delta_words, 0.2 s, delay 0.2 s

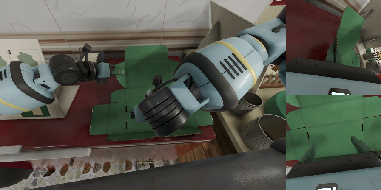R 30 359 200, -3 88 48, 99 -5 15, 110. L -94 314 372, 66 51 55, 75 -50 -44, 2. Base. Head -8 52. Camera 425, 0 79 61, 100 0 0

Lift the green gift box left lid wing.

R right 3 down 28 away 9 tipaway 2 cw 5 tipleft 2 L right 0 tipaway 0 close 2 B500500500
